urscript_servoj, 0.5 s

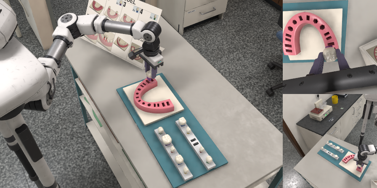R joints -38 96 80 105 81 98 119, 708 -127 110, 0 0 -100, 13 99 0, 34. Torso joints 634. Base. Camera -6 -826 1121, 45 48 -76, 72 -70 -1
servoj([-0.6580, 1.6768, 1.3988, 1.8279, 1.4205, 1.7073, 2.0822])
rq_move(177)
set_torso([0.634])
set_base([0.000, 0.000, 0.0000])

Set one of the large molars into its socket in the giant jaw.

servoj([-0.6733, 1.6684, 1.4080, 1.8365, 1.4341, 1.6986, 2.0916])
rq_move(185)
